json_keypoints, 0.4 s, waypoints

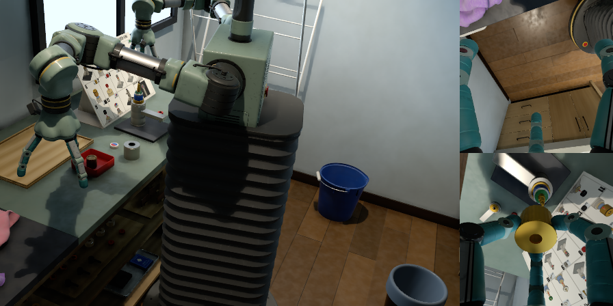R 426 -391 1059, 0 0 -100, 98 -22 0, 43, tips 0 -30 146, 25 15 146, -26 15 146. L 348 493 1137, 0 0 -100, 0 -100 0, 142, tips 0 82 147, 71 -41 147, -71 -41 147. Base. Camera -110 1422 1786, 7 -86 -50, -98 -15 11
{"right": {"points": [425.6, -390.7, 1179.2, 395.2, -384.3, 1059.0, 456.7, -398.0, 1059.3], "thumb": [0.0, -29.6, 145.7], "index": [24.6, 14.8, 145.9], "middle": [-26.0, 15.2, 146.3]}, "left": {"points": [348.5, 492.5, 1257.4, 348.2, 411.5, 1137.4, 348.3, 573.6, 1137.5], "thumb": [0.0, 82.0, 146.6], "index": [71.1, -41.0, 146.5], "middle": [-71.1, -41.0, 146.5]}, "base": [0.0, 0.0, 0.000]}

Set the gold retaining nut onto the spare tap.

{"right": {"points": [432.5, -371.3, 1166.3, 408.7, -369.9, 1046.3, 456.8, -373.4, 1046.4], "thumb": [0.0, 6.2, 126.2], "index": [-16.2, -9.1, 114.6], "middle": [16.0, -10.7, 113.3]}, "left": {"points": [348.1, 492.4, 1257.5, 348.0, 411.3, 1137.5, 348.0, 573.4, 1137.5]}}
